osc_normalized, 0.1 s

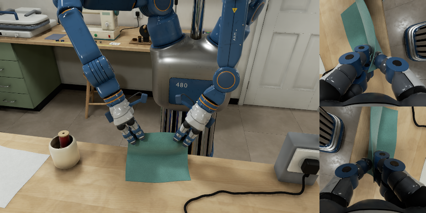R 489 -161 96, 15 48 -87, 94 20 27, 0, tips 0 -12 118, 16 9 120, -15 10 120. L 476 -11 96, 18 -47 -86, -95 13 -27, 0, tips 0 8 115, 15 -10 120, -18 -6 119. Camera 1030 -7 569, -82 -12 -55, -15 99 1

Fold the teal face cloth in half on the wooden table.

[0.027, 0.006, -0.001, -0.011, 0.062, 0.003, 1.00, 0.000, 0.000, 0.000, -0.006, 0.006, 0.004, -0.001, 0.006, -0.002, 0.026, 0.002, -0.004, -0.001, 0.053, 0.011, 1.00, 0.000, 0.000, 0.000, 0.000, 0.000, 0.000, 0.000, 0.000, 0.000]
